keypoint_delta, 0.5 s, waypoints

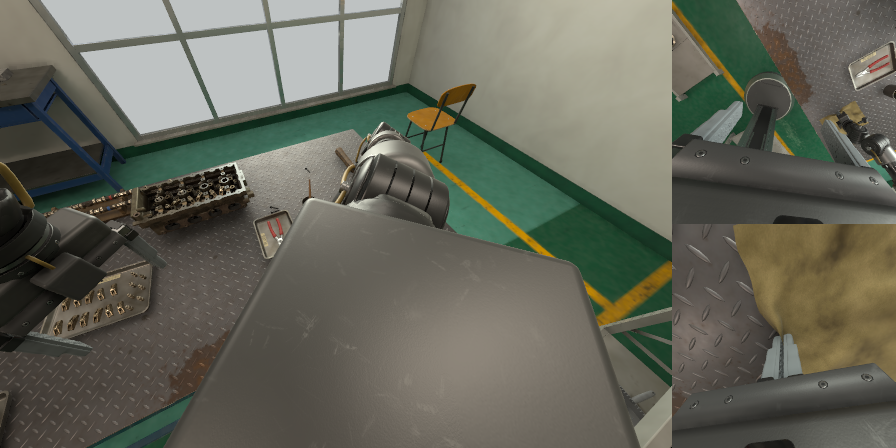R 4 819 426, 0 100 1, 86 0 51, 2. L -288 300 103, 0 100 0, 32 0 95, 110. Camera 832, 0 79 61, 100 0 0

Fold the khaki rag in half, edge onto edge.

R532466522472494480480501485 L500500501
